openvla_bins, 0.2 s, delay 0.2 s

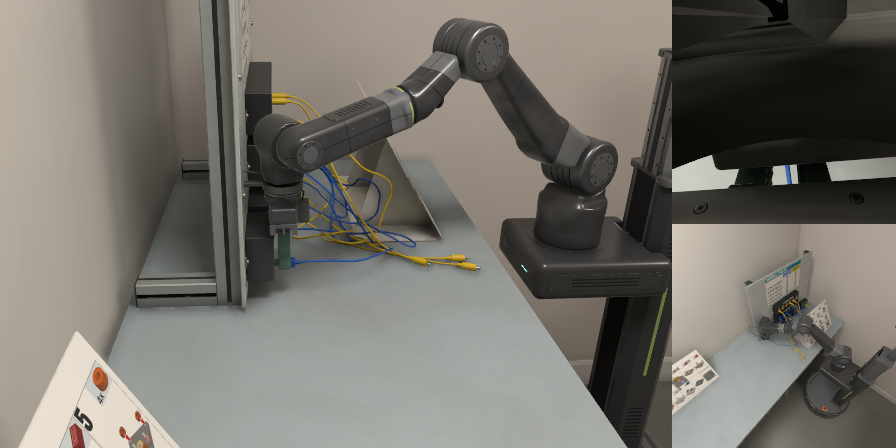R -92 64 1194, -1 91 41, -9 -41 91, 15. Base. Camera 613, 2 -92 -40

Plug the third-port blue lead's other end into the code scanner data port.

130 128 128 128 128 128 1 128 128 128
